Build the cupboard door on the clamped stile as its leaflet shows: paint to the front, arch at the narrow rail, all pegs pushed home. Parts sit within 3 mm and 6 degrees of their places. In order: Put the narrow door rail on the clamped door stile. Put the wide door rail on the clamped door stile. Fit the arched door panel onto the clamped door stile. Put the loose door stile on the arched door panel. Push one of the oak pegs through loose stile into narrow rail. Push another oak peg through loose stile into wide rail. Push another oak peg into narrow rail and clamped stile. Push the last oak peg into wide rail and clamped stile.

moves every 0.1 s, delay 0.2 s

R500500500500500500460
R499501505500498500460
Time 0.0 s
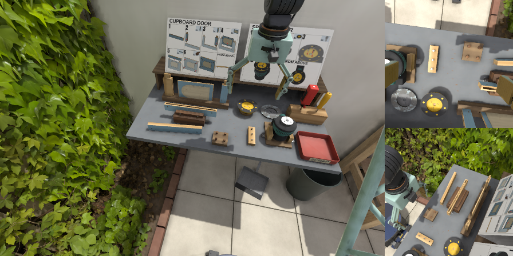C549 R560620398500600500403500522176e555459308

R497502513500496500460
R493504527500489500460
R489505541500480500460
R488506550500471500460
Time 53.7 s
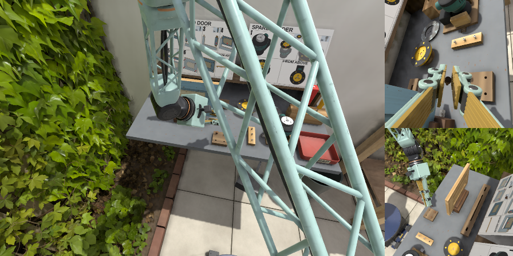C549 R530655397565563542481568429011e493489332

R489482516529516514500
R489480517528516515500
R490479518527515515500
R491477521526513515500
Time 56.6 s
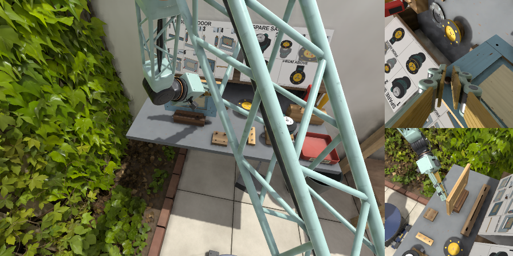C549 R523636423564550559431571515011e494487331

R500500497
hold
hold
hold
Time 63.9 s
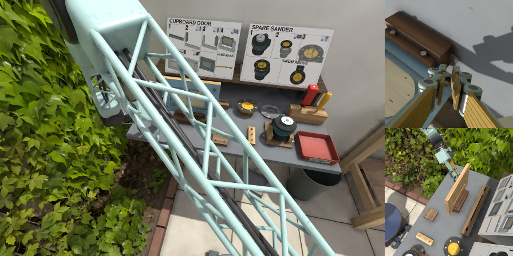C549 R459676429549561562415549519012e456521335

R501500504
R501500504
R502500507
R502500510
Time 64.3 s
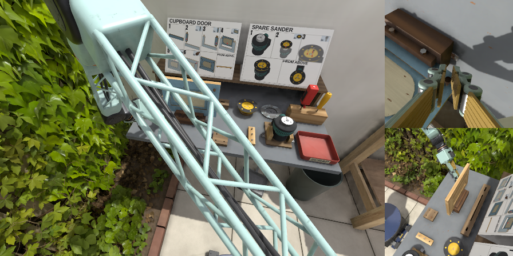C549 R460676431549561562415550519012e457522336

R502500511
R502500511
R502499508
hold
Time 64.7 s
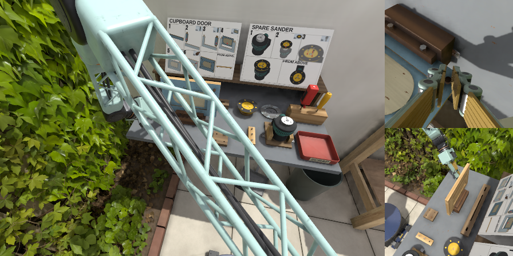C549 R460676435550561561415550519012e458523338

hold
R500499503
R500499501501500500515
R500499501
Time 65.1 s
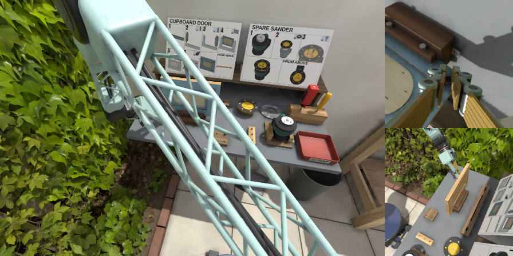C549 R461676436549562561415550518011e458522338

R500499501
hold
R500500499
R499500492
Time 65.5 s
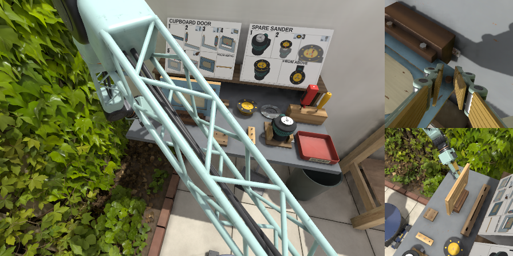C549 R460676435549561562415549519027e458522338

R498500483499500499500
R499500469496497495500
R503499458491493491500
R515498455487490487500
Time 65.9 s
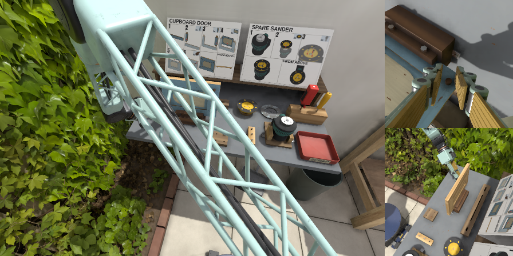C549 R460676432549561562415550518027e457521336

R528497458483488483500
R539499467478486480500
R545498476475484478500
R548499482474483478500
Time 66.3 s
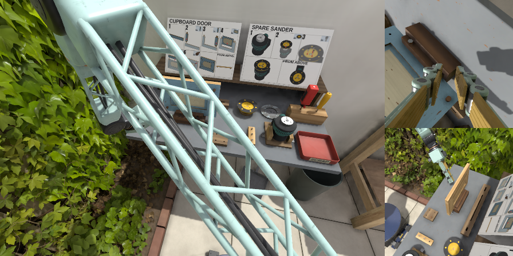C549 R466676414551562559424565496027e456515329

R547500486473483478500
R547499489473483479500
R547499493472482480500
R546497495472482482500
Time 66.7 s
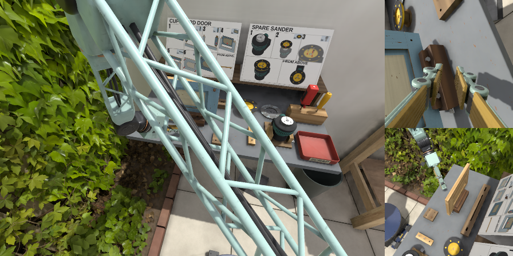C549 R485675405556565551454576454027e464509332

R545497497473482483500
R546498498473482484500
R548499498473482485500
R552498498474481486500
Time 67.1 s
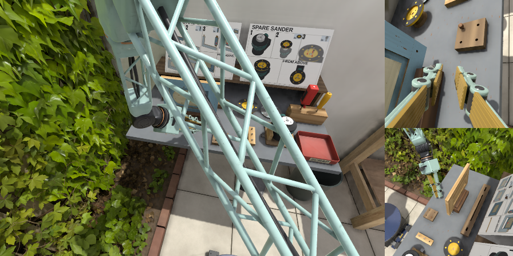C549 R504674402560568541492557418027e475504337

R555496498475482488500
R552497499478485490500
R545499500483489493500
R531503500490493495500
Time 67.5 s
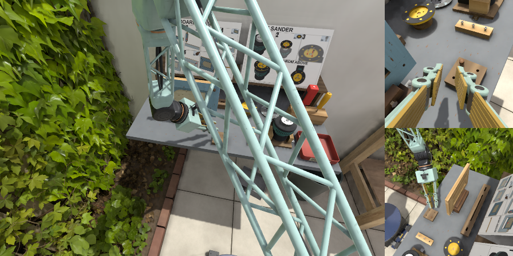C549 R526673401564570532525520405027e490501343

R518506500495497497500
R506505499498499498500
hold
hold
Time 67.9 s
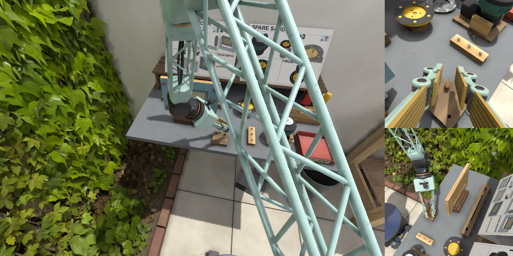C549 R541674401565571527538501407027e500501347

hold
R500507501
R500513501
R500517501
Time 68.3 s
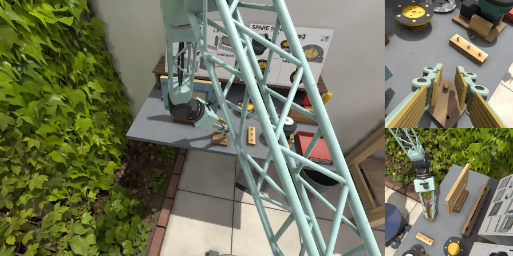C549 R541675401565571527538500407027e499502348

R500517500
R499513500
R499507500501500501473
R500502500
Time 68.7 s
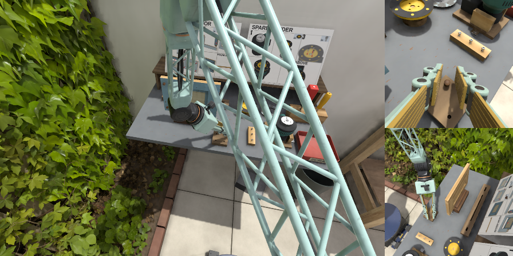C549 R541681401566570527538500407027e498507352

hold
R500501500
hold
hold
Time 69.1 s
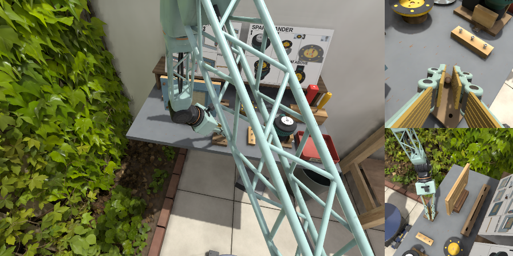C549 R541683401565571527538501407012e497508352

R500499500
R500493500
R500485500
R498475500503503501500
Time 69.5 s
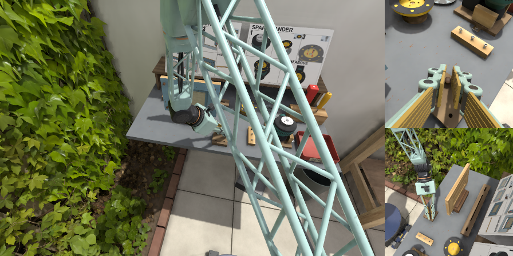C549 R541682401565571527538501407012e497508352

R495470501508507502500
R489474500516513503500
R485482501524518505500
R483492503527520506500
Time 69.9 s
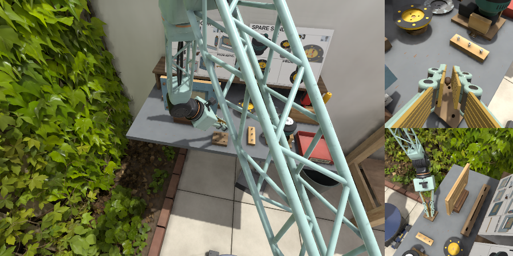C549 R539672401565570529531510406012e499501347

R483497504527519507500
R484502506527518508500
R485503505527517509500
R486505506527516511500
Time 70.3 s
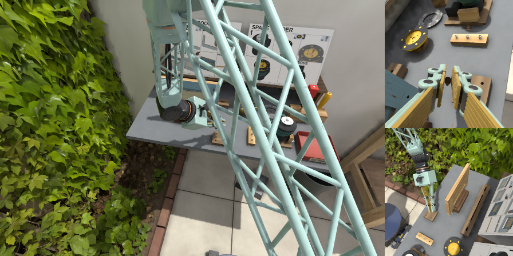C549 R532669402567565536501548412012e492500343

R487504505527516512500
R488505505526515513500
R488506505527515513500
R488507507527514514500
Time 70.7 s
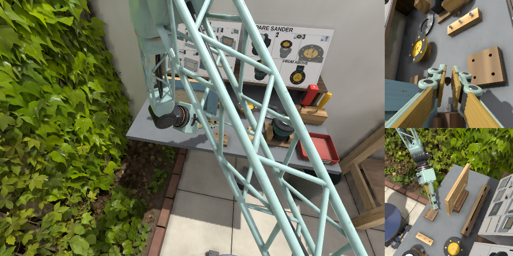C549 R526671405567559544471576441012e485505343

R489508509526513514500
R493510512526513515500
R495511516527513517500
R498509517523510515500
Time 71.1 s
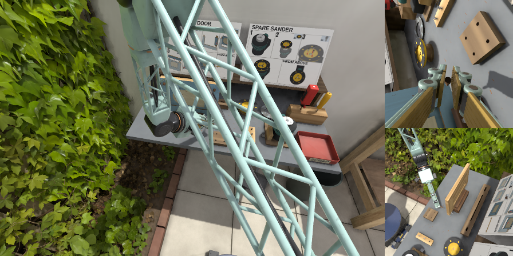C549 R521674409566554552446583482012e479511345

R499505515516506511500
R500502510509503506500
hold
R501500501
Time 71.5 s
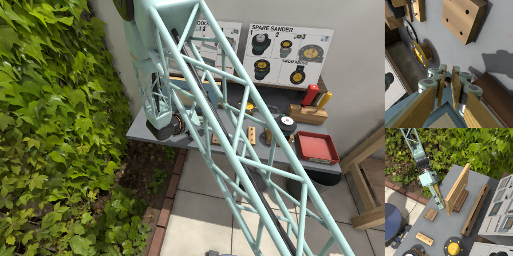C549 R521677415564550558431571514012e477518349

hold
R500500500500500501500
hold
R500499500500500500500
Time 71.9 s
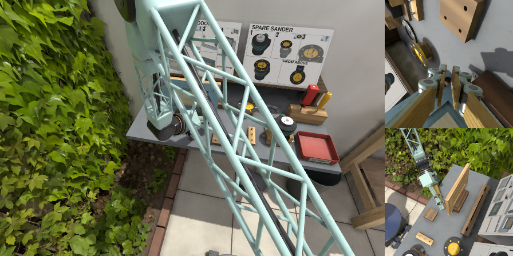C549 R521677416564550559431571515012e478518349

hold
R501500500
R502500502
R503499503
R502499504
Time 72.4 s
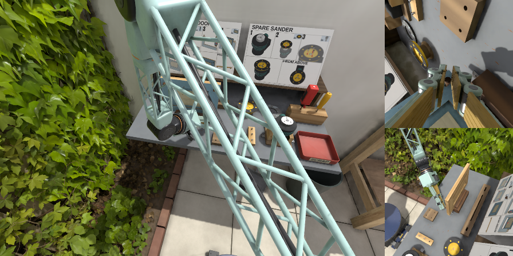C549 R521677416564550559431570515012e478518349

R501500504
R501501505
R501501506
R502500508
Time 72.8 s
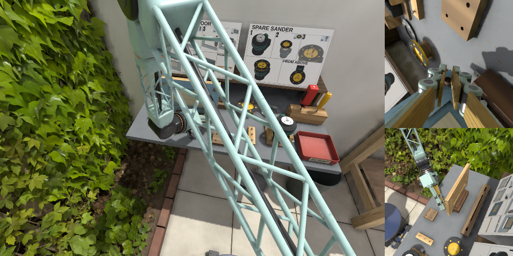C549 R522676417564550558431570515012e479518350

R502500510
R502500510
R502500510
R501500507
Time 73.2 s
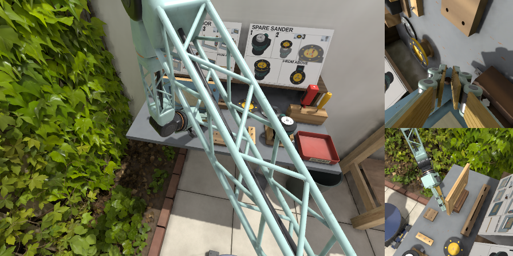C549 R522677421564550558431571515011e481518351

hold
hold
R500500503501499500500
R500500501501499500518
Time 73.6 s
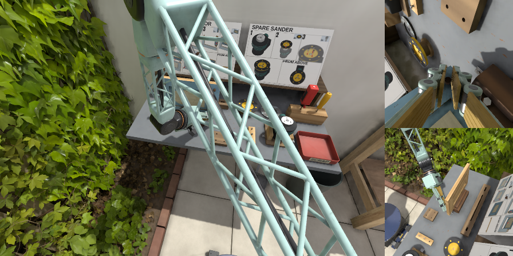C549 R523677422564551558431570515011e481519352

hold
R500500501
hold
hold
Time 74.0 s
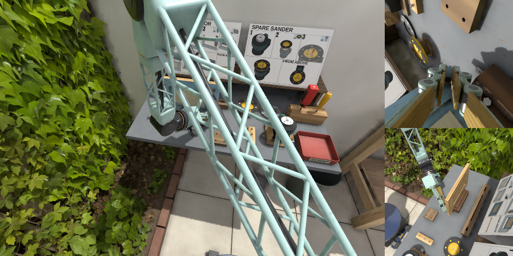C549 R523677422564550559431570515016e481519352

hold
R500500499
R499500492
R496499484500500500540
R491496480500500500540
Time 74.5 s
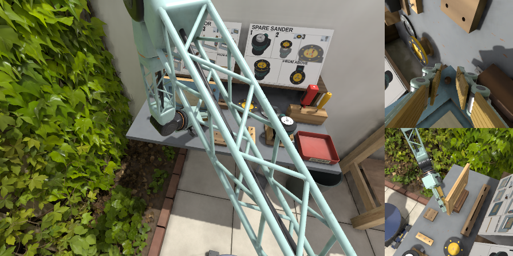C549 R523677422564550559431570515030e481519352

R486491483500500500540
R478481490500501500540
R470471496499501500540
R464463499499501500540
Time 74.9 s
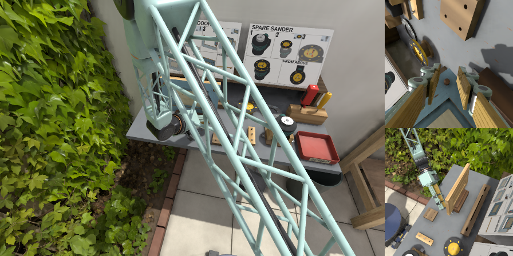C549 R519675415563550560430570515041e477516347

R462460499499501500540
R461459499500501499536
R461459497
R460459495
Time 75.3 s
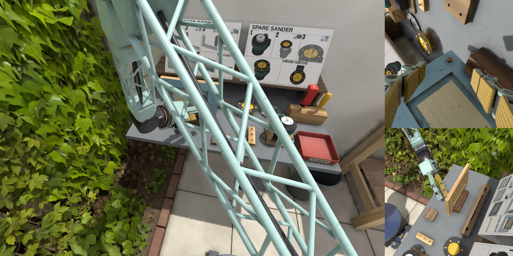C549 R505660414563551559430570515099e473505335

R461460493
R463462493
R468467495
R478477497
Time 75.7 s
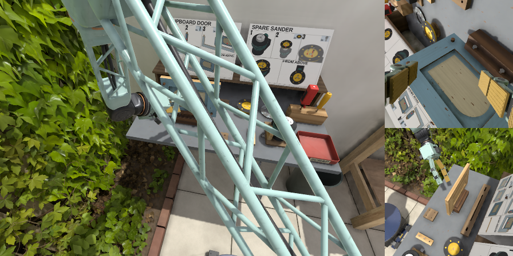C549 R488643412564550558431570515120e470495322

R486487498
R494494500
hold
hold
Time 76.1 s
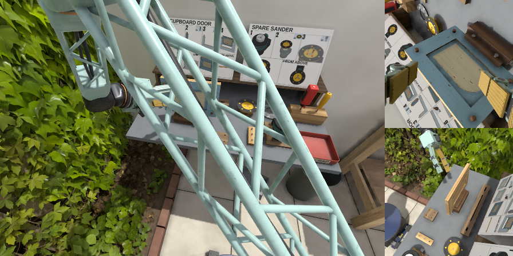C549 R477632410564550558431570515120e468490315

hold
hold
hold
hold
